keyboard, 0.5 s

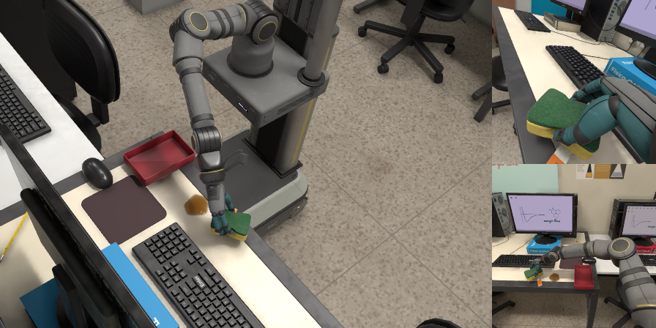R 102 1162 750, 47 87 -14, -22 -4 -97, 43, tips 12 11 105, 18 66 106, 4 66 106. Camera 1218, 9 77 63, 99 -12 0

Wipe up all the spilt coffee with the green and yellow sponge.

> a41 r1 w44 q19 x15
